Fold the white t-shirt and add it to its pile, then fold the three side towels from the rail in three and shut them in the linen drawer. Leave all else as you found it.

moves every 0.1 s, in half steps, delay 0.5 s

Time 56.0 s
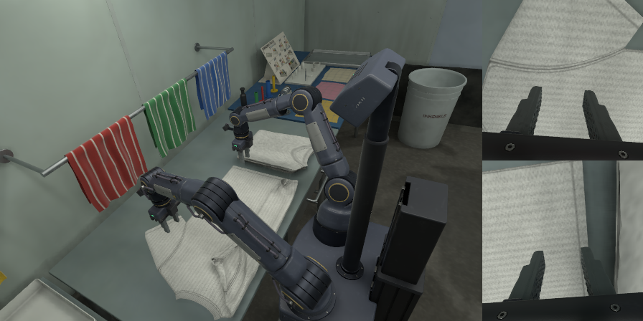C538 R477712523500600500551500586031e541622487 L409709428500600500548500587045e466628378

R564502451499522499500 L577504458
R563502453499522499500 L575504457
R561502451500522500500 L575504457
R563500450500522500500 L577502455
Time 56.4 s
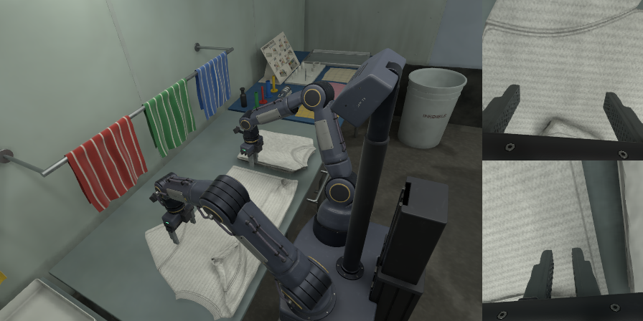C538 R488712514500600500563500578020e550617482 L423710420500600500548500588091e474619369

R564500448500522500500 L578502454
R561502448500522500500 L575502457
R560508450499522499500 L573506460
R553518454499522499500 L567518462
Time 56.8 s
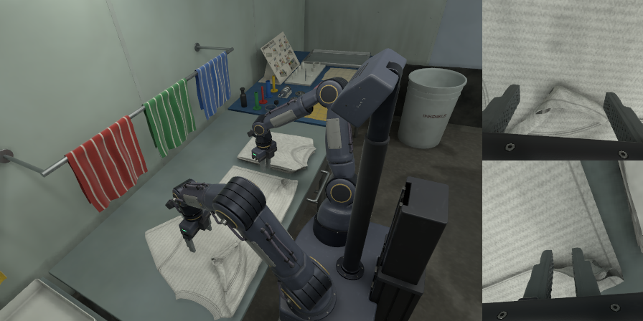C538 R501713503500600500575500566020e562612477 L439711411500600500548500588091e483613359

R544526459500522500500 L558530465
R531532466500520500500 L548540472
R521532473500518500500 L537542481
R512528480499514499500 L524536488
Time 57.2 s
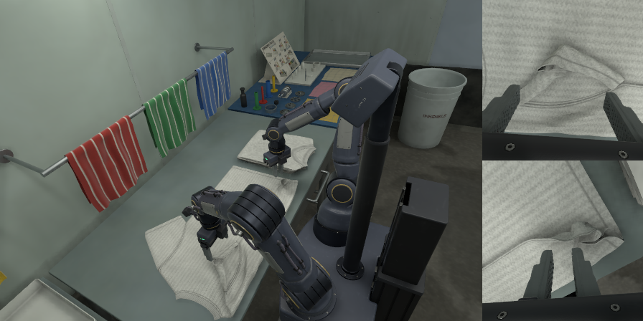C538 R514714493500600501584500554020e575611471 L454711402499600500548500588091e492610348

R507520487499508501500 L516526490
hold
R503502497500502500500 L503502497
hold
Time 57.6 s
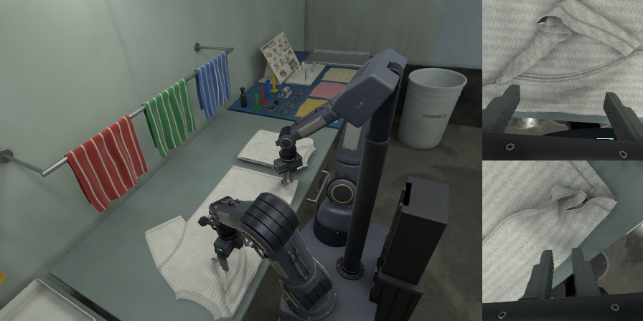C538 R523719485500600501592500540020e582611469 L466717395500600500548500588091e497610342

hold
hold
hold
R500502500 L500504500
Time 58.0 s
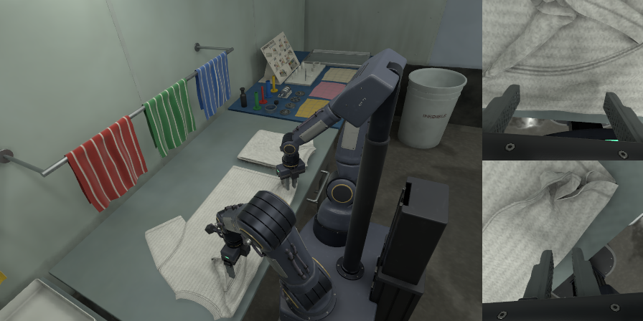C538 R525723482500600500594500533020e580611469 L470723393500600500548500588091e496610343

R501508501 L500512500
R499520504 L499524501
R497530506 L497532503
R494534508 L493536507
R494532511501498501500 L489534508
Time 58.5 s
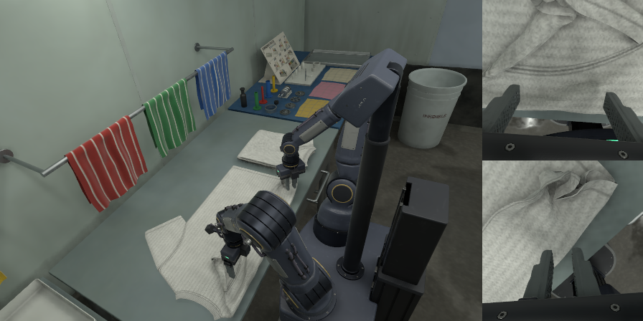C538 R525723482500600500594500533020e580611470 L470723393500600500548500588091e496610343

R496526516 L482528510
R497520517 L477520511
R494510520 L476510512
R493502521 L474504514
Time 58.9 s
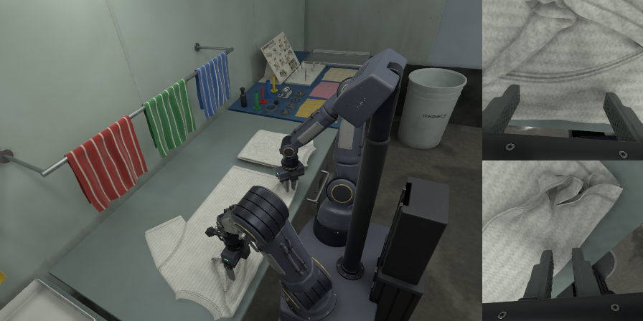C538 R524728483500600500594500533020e576611471 L469728394500600500548500588091e493610348

R491500523 L474502514
R491500523 L474500517
R490500524 L472500517
R491500523 L473500515
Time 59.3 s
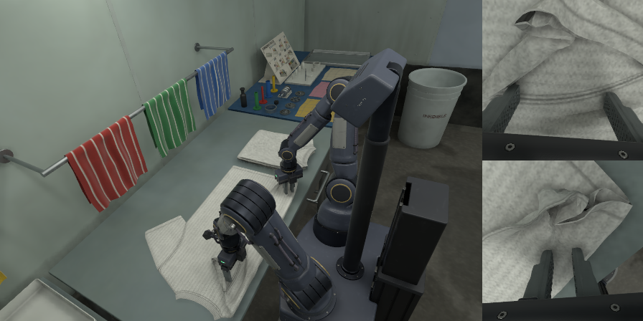C538 R523733486500600500594500534020e568611474 L466734396500600500548500588091e487612355

R493500524 L472498514
R494498523 L473496515
R491496523 L473498515
R493496521 L474500514
